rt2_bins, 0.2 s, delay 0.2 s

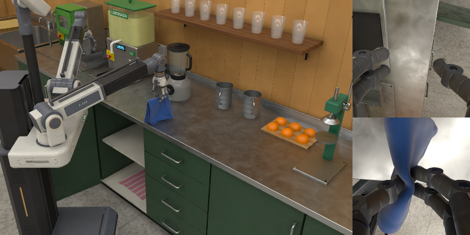R 587 239 1057, 2 2 -100, 80 -60 0, 4, tips 0 -15 146, 12 7 146, -12 6 147. L 109 641 1213, 6 22 -97, -71 -68 -19, 50, tips 0 34 145, 12 -33 146, -12 -33 146. Camera 628 -1809 2073, 2 87 -49, 100 -2 1

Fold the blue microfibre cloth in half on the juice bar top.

0 110 129 135 127 128 204 255 128 128 128 128 128 128 128 128 128 128 128 128 128 128 128 152 128 128 128 128 128 128 128 128 128
